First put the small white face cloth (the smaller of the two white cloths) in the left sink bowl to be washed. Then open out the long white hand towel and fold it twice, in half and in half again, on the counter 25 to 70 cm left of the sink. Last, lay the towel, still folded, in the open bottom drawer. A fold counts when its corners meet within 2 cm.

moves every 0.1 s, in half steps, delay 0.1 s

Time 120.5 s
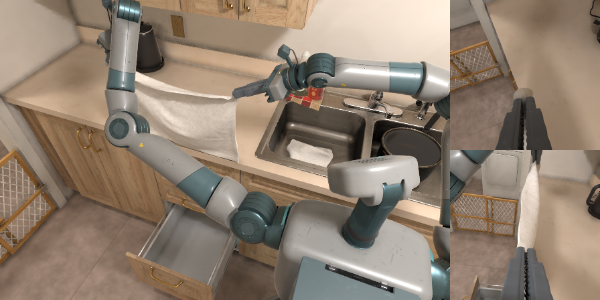C546 R507639447421550537543500590003e642611397 L396640499450579536558499582005e429647414

R503488492 L491488473
L499494489500496500500
hold
hold
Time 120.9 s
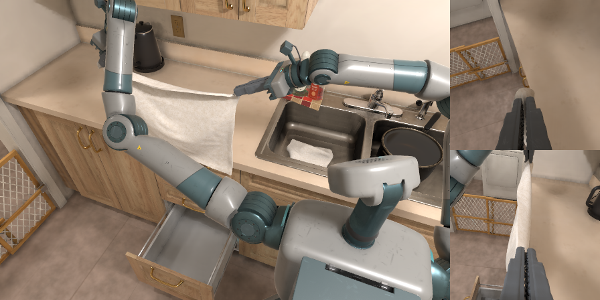C546 R508637446421549537543501590003e642611396 L394639494449579534555500584005e428647414

hold
hold
R506514505 L505512504
R511534516500502500500 L509530517
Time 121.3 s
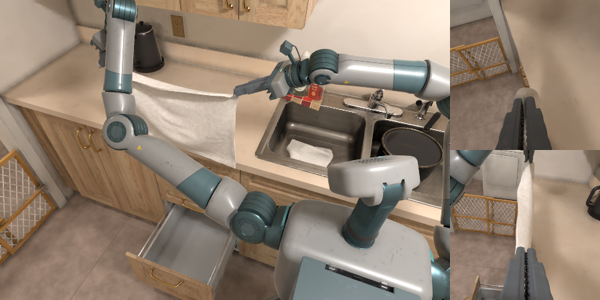C546 R508637446421549537542500591003e642611396 L394639494449579534554500584005e428647414

R517562533500504500500 L516560532500502500500
R520584546e504528521 L520582546
R524598554501504498500e505534524 L524596554500504500500
R526604555501504498500e505538526 L526600558502504501500
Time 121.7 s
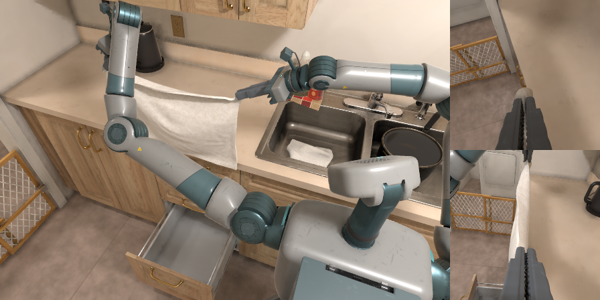C546 R510647452422550538544501590003e644615399 L396648500449579534555500584005e427653415

R529604557501506498500e504544531 L528600559502504501500
R531602561500506500500e503550532 L529598560500504500500
R533598566500508500500e501550531 L531594564502508501500
R534594571500510500500 L533592568502512501500
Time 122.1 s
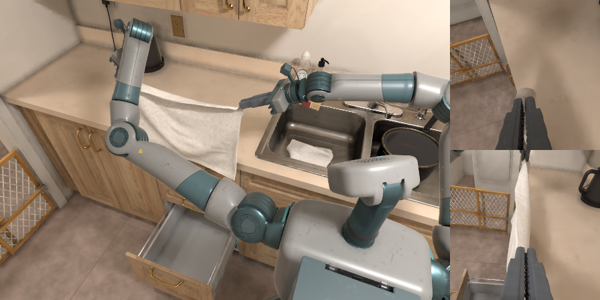C546 R514663461423550540546500589003e645621403 L400664510449578535557501582005e427659416

R537590576501512498500 L534588574505514504500
R538584579501512498500 L536584575506516502500
R540582583500512500500 L536580578506516502500
R540580586500512500500 L539578580505518504500
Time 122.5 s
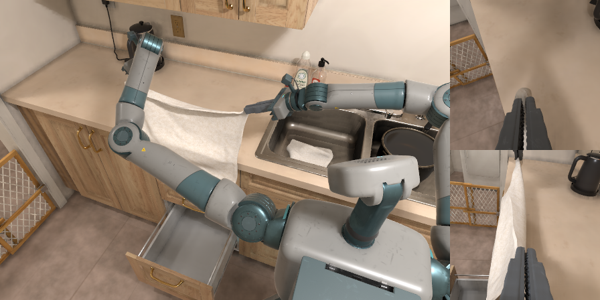C546 R519678474426550544551500586003e645629408 L405678522450577539562500578005e428662419

R542582587500512500500 L540578583506518505500
R542580587500512500500e490564530 L540578583506518505500
R542580587501512498500e488564529 L538578582506518505500
R540580586501514498500 L538576582506518505500
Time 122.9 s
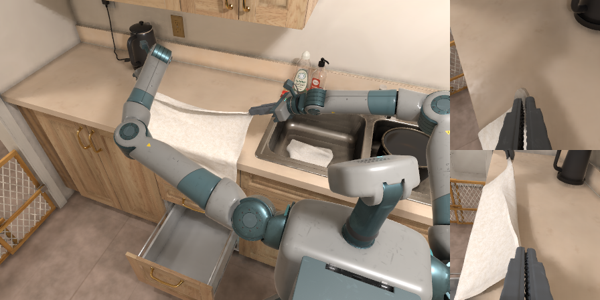C546 R525691488428550549556500583003e645639412 L411691535452575545569500573005e431662423

R540580586503514500500 L539576580506518505500
R542580587502514501500 L541578582506518505500
R543578588500514500500 L541576582506518505500
R543576588500512500500 L541576584506518505500e550504553
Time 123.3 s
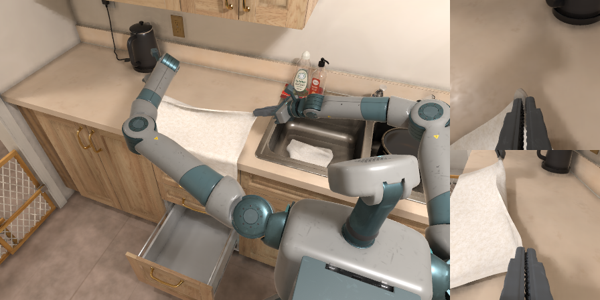C546 R531704502432550554562500579003e643651416 L417704548454572551575500566005e436663430

R542574590502514501500 L542572587506518505500
R544572591502514501500 L544568591508520506500
R546566595503514502500 L544562594511520506500
R546558598503514502500 L546556595512518507500
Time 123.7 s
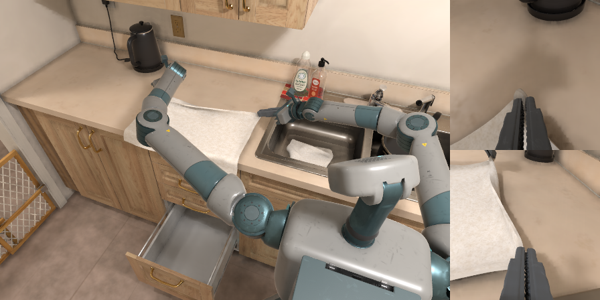C546 R538716517436550558567500574003e641666420 L423716563457570558581501559005e445664439

R544548594503514502500 L545544592512518507500
R542534587502512501500 L544532587511516506500
R537522571503510500500 L538518572509512504500
R529514555 L529510555508510503500
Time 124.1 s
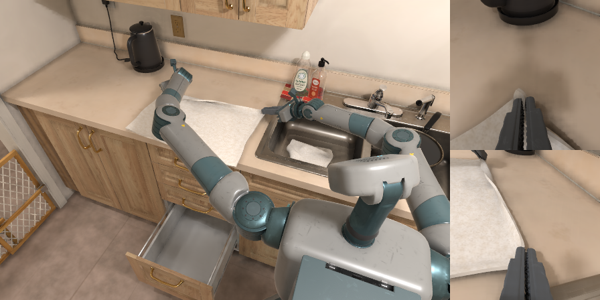C546 R544723532439549562571500570003e634681421 L430724578461565565586500551005e456669449

R519506532 L519502532505506504500
R511502516500504500500 L509500514
R503498502
hold
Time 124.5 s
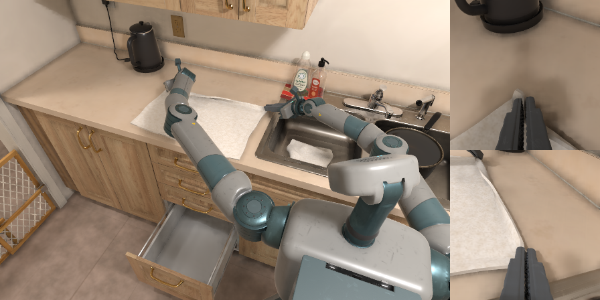C546 R547725538440549564573500568003e630684421 L432725584462563568587500549005e461671453

hold
hold
R497482485500498500500 L497482490498498499500e510490503
R489462474501496498500 L492462481497496498500
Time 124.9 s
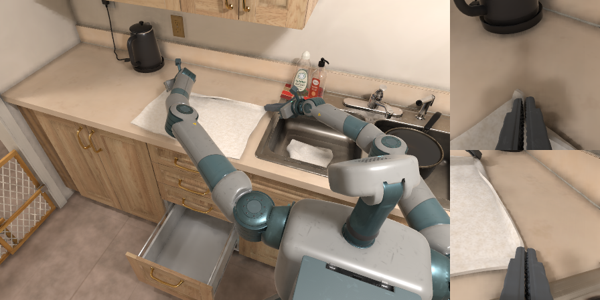C546 R547725538441549564573500568003e630684421 L432725584462563568587500549005e462671453

R478434456501494498500 L481434468495490496500
R470414437501490498500 L474414455494486495500
R462408418498486499500 L466408439490480493500
R460412404497484498500 L460412427489476491500
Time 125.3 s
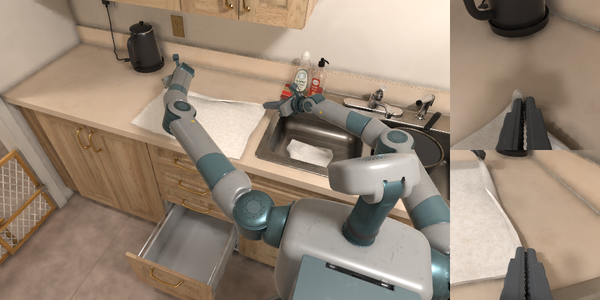C546 R543716532439549562571499571003e636673421 L429716580460565564585500553005e458664450

R456424393495482496500 L459422418487472490500
R455432388495480496500 L458432413487470490500
R454444382495480496500 L456444409487470490500e478466476
R454458382498480496500 L456456406487468490500
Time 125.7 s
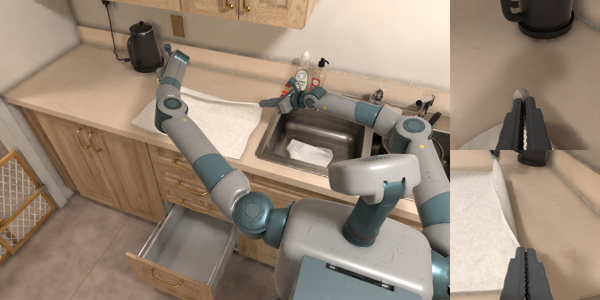C546 R536704517434551555564499577003e642660419 L423704568455571554576499565005e453658445

R454478379498480496500 L454476405487468487500
R453496381498480496500e514462488 L454494405487468487500
R453516381495480496500e506472492 L454516405488468486500
R453534381496480495500e499478494 L454534405490468487500
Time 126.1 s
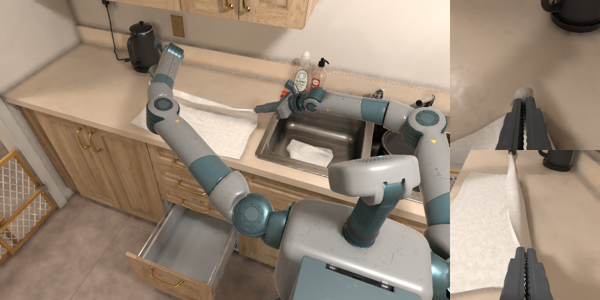C546 R529701499430553548556499583003e645652416 L416701554452577541565499576005e447656440

R453548381496480495500e494488498 L456548403490468487500
R454558382496480495500e490494500 L457558404490468487500
R458570387495480496500e482502504 L460570411490470487500
R462578398497482498500e480512507 L464578419491472488500
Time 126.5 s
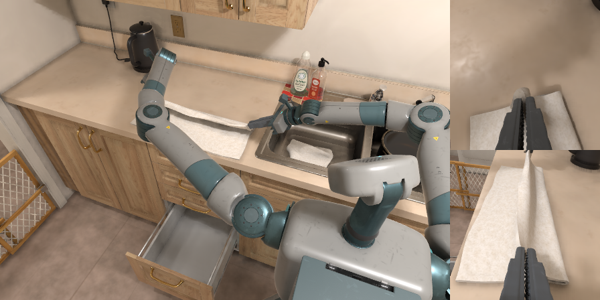C546 R521708481427555540547499588003e644648416 L409708540452583529551500586005e440660434

R470574417497486498500 L470576434493478490500e475542481
R479562436500490497500 L478562450496484492500e481532485
R489540459 L487540467e489522494
R495522474 L495518481500494497500e497512500
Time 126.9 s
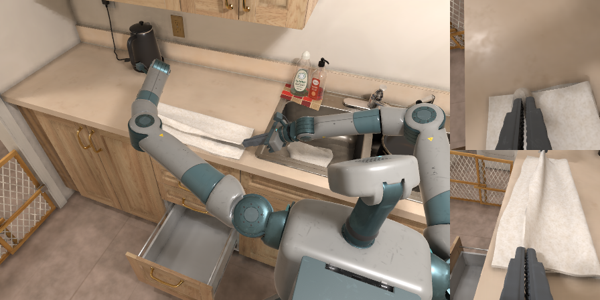C546 R517719469425557534540499591003e642653417 L404720530454586521541500591005e436665430

R500506487500498500500
hold
hold
hold
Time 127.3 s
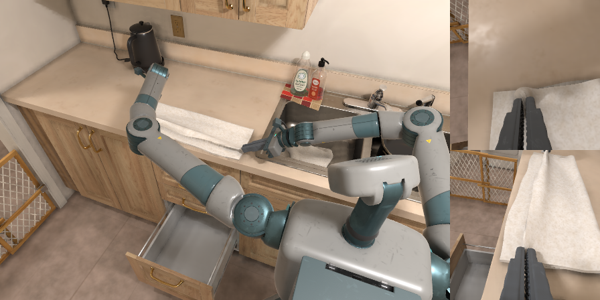C546 R516721468425557533539499592003e642654417 L404722529454587520540500592005e435666429

R500500493
R497504488 L499500494
R493508480498500499500 L498504493
R488512476 L496508489
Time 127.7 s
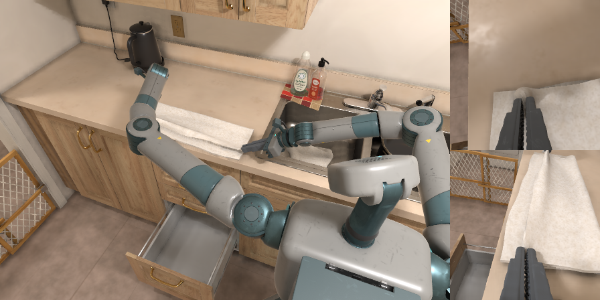C546 R516721467425557533539499592003e642655417 L404722529454587520540500592005e435666429

R487510475 L494510488499498502500
R486512472 L495512486
R488510473 L495512486
R491508478
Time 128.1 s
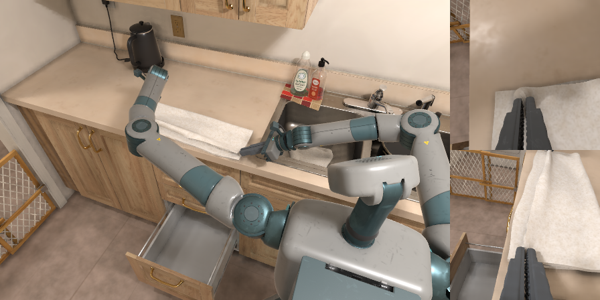C546 R514724464425558532539500592003e642659418 L403724527454587519539500592005e434667428

hold
hold
R501500496
hold
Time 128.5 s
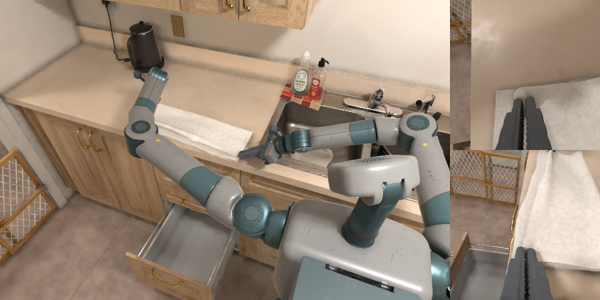C546 R513724462425558532539500592003e642661419 L402725527454586519539501592005e434667428

hold
R497496488 L499496494
R495494481e492498501 L499494492501500498500
R493494480
L500494493
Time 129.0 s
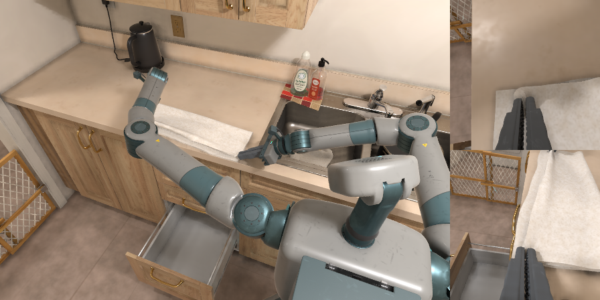C546 R512724461425558532539500592003e642661419 L402725526454587520539500592005e433667427

R499496492499498502500
L501496496
hold
R501498496500500500500
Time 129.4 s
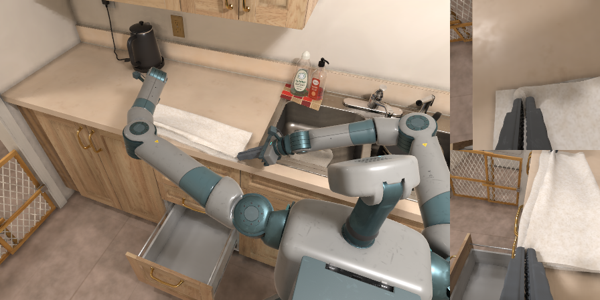C546 R512724460424557531539501592003e642660419 L402725526454587520539500592005e433667427

hold
hold
hold
R502494494500500500533 L501494496500500500525
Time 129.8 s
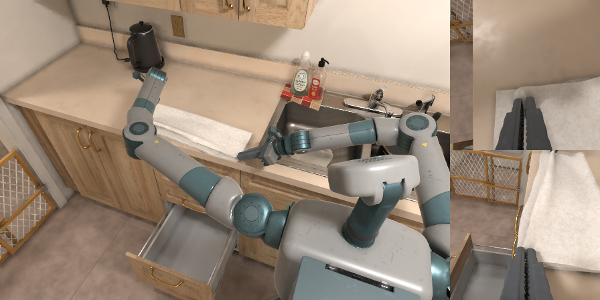C546 R511724460425557532539500592003e642661419 L402725526454587520539500592005e433668427

R500490493 L499490494
R502484491 L500482493
R502478491 L502476491
R506468492 L506466492
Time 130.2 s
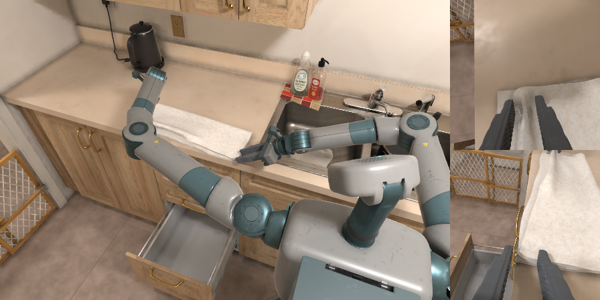C546 R511722459425558532539501592036e642659418 L402723525454587520540500592030e432667426

R513456490 L510456490
R523434487e516434482 L517434488
R529420485e518418476 L523418487
R525432484 L519430489
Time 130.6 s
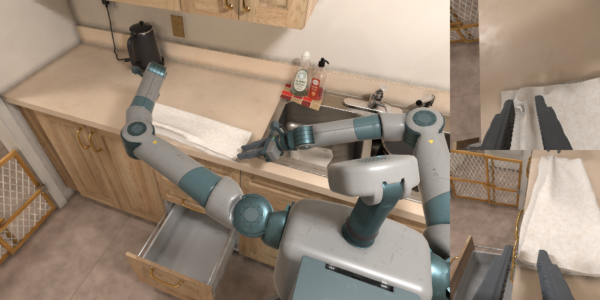C546 R514714458425557532539500592036e645651416 L404715524455587520540500592030e432666426

L513456493
hold
L501494498
hold
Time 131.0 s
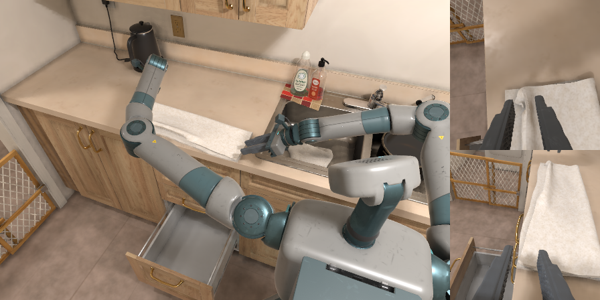C546 R516709457425558532539501592036e646646415 L405710524455587520539500592030e432664426

hold
hold
hold
R530480490500504500500 L532492484494512501500
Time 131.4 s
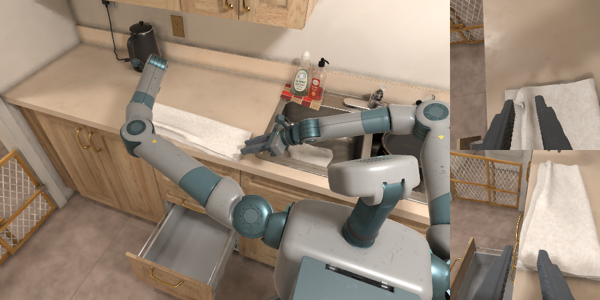C546 R516709457425557532539501592036e646646414 L405710524454587520539500592030e432664426

R562462482501506498500 L565490471488524499500
R588446474500508497500e575454464 L592484459481536498500
R599440470500510497500e580442455 L602480455480540497500e491496488
R599440470500510497500e578438451 L605482455478542496500e499492492
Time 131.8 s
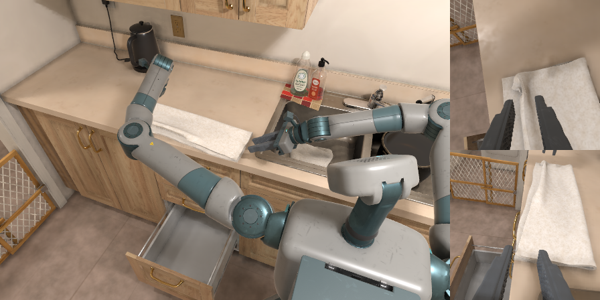C546 R527702454426558535543500591036e656641410 L416708519458588520553506585030e430665423

R597440471500510497500 L604484456478542496500
R597440471498510496500 L604486456478542496500
R600440471498510496500e577442436 L604484453477542497500
R599440470497510498500e572444432 L605484452475542496500
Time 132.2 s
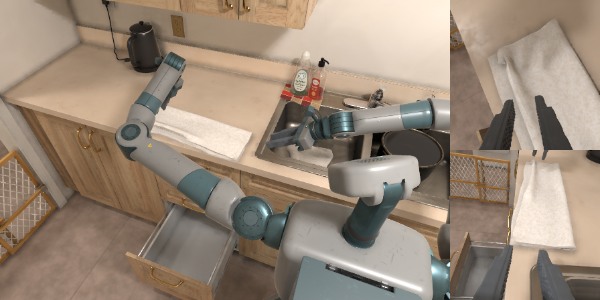C546 R542693451429559538548500588036e669632401 L432706513463591519571514569030e430664422

R599440470500510497500e573448427 L606486450475542496500
R597442468500510497500e571454426 L608490451476542495500
R594444469498510496500e569460427 L610492451478542496500
R591446466498510496500e567468425 L612496449479544494500
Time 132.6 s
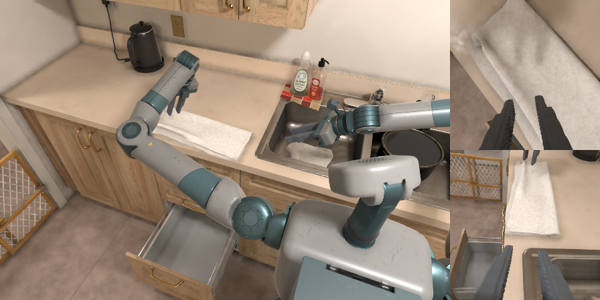C546 R557684446432560542553499585036e681624389 L449705506469594515585521549030e431662423

R590446465497510498500e566476427 L614500449480544493500
R586448463498510499500e564482426 L616506447482544491500
R584450463498510499500e563486427 L618508447484544491500
R582452462498510499500e560492428 L620512446484544491500
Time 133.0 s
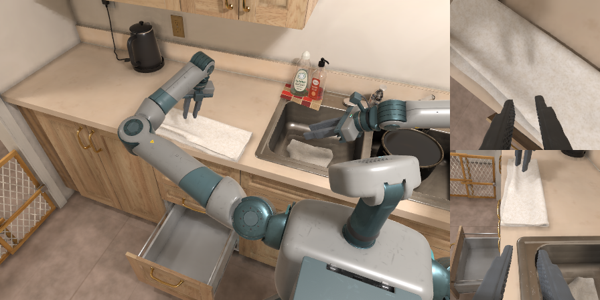C546 R571676441435562545557500582036e692620377 L467705498475596512594521526030e432661425

R580452461498510499500e559494427 L621516444486546489500
R580454461500510497500e556498427 L621518444486546489500
R580454461498510496500e554500426 L622520442486546489500
R579454460498510496500e551504426 L624520444486544489500
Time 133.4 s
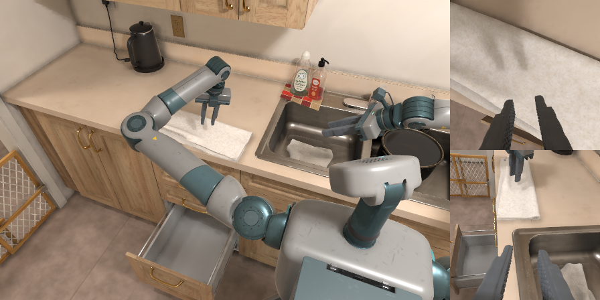C546 R584669436439562549562500579036e701619365 L485708490483598511598517500030e435659428

R579454460498510499500e550506425 L622520442484544491500
R579454460498510499500e547510425 L622520442484544491500
R578456461498508499500e546512427 L619520443487544490500
R568460464498508499500 L607518449487540490500
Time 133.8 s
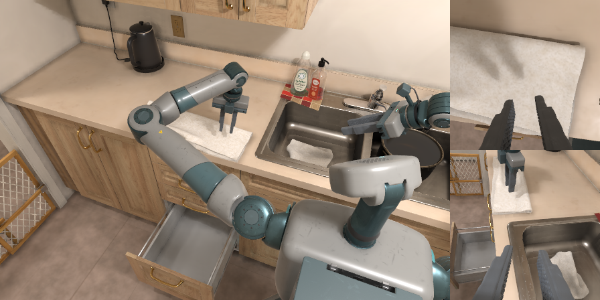C546 R596662430442563551566500575036e709620353 L504712482489599506596512476030e440656433

R556468470498506499500 L587514458490532493500
R536478480 L557508471492520494500
hold
hold
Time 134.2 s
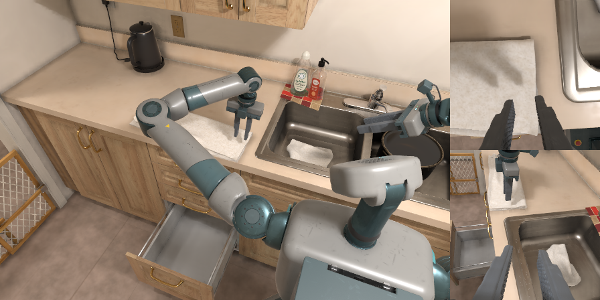C546 R603658426443564552568500573036e713622346 L515714477493600503592508462030e444654436

hold
hold
hold
hold
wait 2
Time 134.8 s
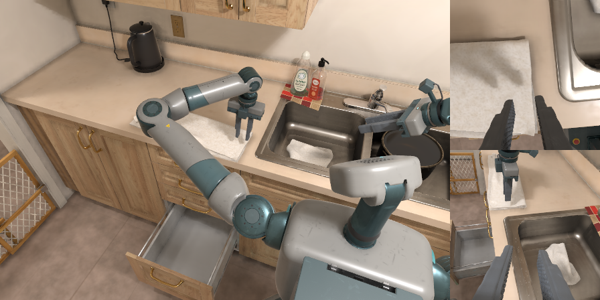C546 R603658427444564552568500573036e713622346 L516714477493600503592507462030e444654437

R500500497
L501500498
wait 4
L456490514503502500504
L414484533504502501500e460518464
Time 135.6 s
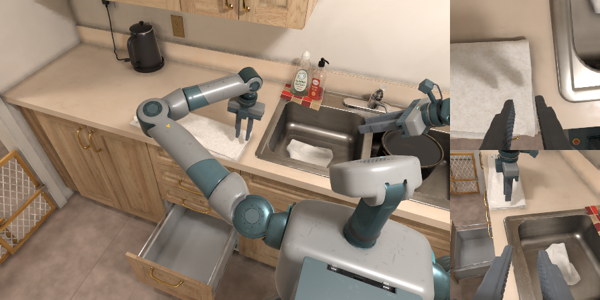C546 R603658427444564552568500573036e713622346 L516714477493600503592507462030e444655436

R500498497 L376480546506502502500e445528450
L363478551506500502500e446530449
L360478554508500503500e451534452
L360478554508500503500e457528454
